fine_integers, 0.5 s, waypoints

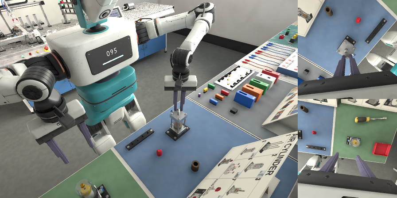R 304 -288 233, 0 0 -100, -8 -100 0, 71. L 362 160 135, -1 0 -100, -77 -64 0, 16. Base. Camera 696 -318 684, -57 51 -65, 71 70 -7
30440,-28791,23333,-31386,1311,8,7147,36192,16003,13474,28457,-13298,-133,1625,0,0,0

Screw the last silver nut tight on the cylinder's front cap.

30417,-28818,23346,-31383,1298,20,7147,36304,15829,13584,31256,2803,-85,1625,-6,-3,0
